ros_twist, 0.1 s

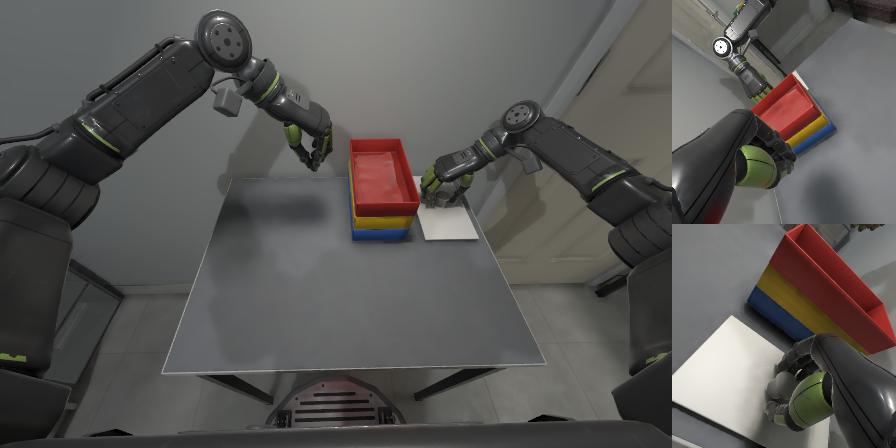R 550 -283 31, 0 0 -100, 0 100 0, 42, tips 15 19 124, 21 76 126, 4 76 125, -12 76 122, -27 76 109. L 505 34 182, 7 0 -100, 0 100 0, 0, tips 14 -45 123, 21 -51 126, 4 -50 125, -12 -51 122, -28 -53 109. Base. Camera 100 -3 488, 63 -2 -77, -3 -100 0

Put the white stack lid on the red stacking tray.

right_twist: {linear: {x: 0.000, y: 0.000, z: 0.000}, angular: {x: 0.00, y: 0.00, z: 0.00}}
right_gripper: {position: 0.024}
right_thumb: {thumb_x: 0.000, thumb_y: 0.030, thumb_z: 0.001}
right_index: {index_x: 0.000, index_y: -0.051, index_z: 0.001}
right_middle: {middle_x: 0.000, middle_y: -0.046, middle_z: 0.001}
right_ring: {ring_x: 0.000, ring_y: -0.045, ring_z: 0.001}
right_little: {little_x: -0.001, little_y: -0.045, little_z: 0.001}
left_twist: {linear: {x: 0.000, y: 0.000, z: 0.000}, angular: {x: 0.00, y: 0.00, z: 0.00}}
left_gripper: {position: 0.001}
left_thumb: {thumb_x: 0.000, thumb_y: 0.000, thumb_z: 0.000}
left_index: {index_x: 0.000, index_y: 0.000, index_z: 0.000}
left_middle: {middle_x: 0.000, middle_y: 0.000, middle_z: 0.000}
left_ring: {ring_x: 0.000, ring_y: 0.000, ring_z: 0.000}
left_little: {little_x: 0.000, little_y: 0.000, little_z: 0.000}
cmd_vel: {linear: {x: 0.000, y: 0.000}, angular: {z: 0.00}}
